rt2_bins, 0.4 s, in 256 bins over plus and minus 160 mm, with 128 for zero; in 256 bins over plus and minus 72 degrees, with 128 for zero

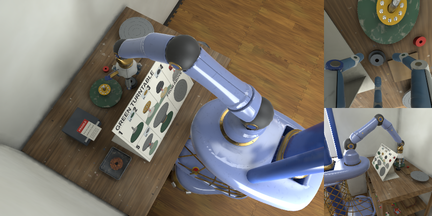R 571 0 67, 0 0 -100, 59 -81 0, 76, tips 0 -46 146, 40 23 147, -40 23 146. Base. Camera 228 406 1231, 12 -29 -95, -88 -48 4

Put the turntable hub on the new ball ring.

0 123 122 124 128 128 130 119 128 128 128 128 128 128 128 128 128 128 128 128
